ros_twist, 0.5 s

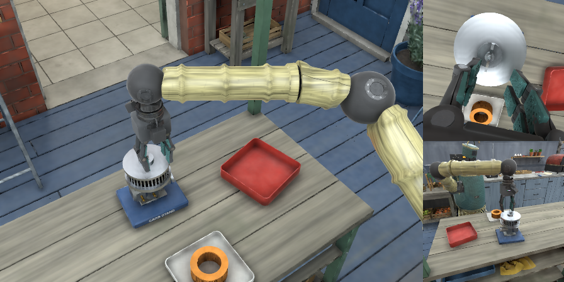R 880 -52 988, 1 1 -100, -34 -94 -1, 50. Base. Camera 277 428 1808, 46 -53 -71, -75 -66 0

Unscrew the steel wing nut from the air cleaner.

twist: {linear: {x: 0.020, y: -0.079, z: 0.000}, angular: {x: 0.00, y: 0.00, z: 0.00}}
gripper: {position: 0.050}
cmd_vel: {linear: {x: 0.000, y: 0.000}, angular: {z: 0.000}}
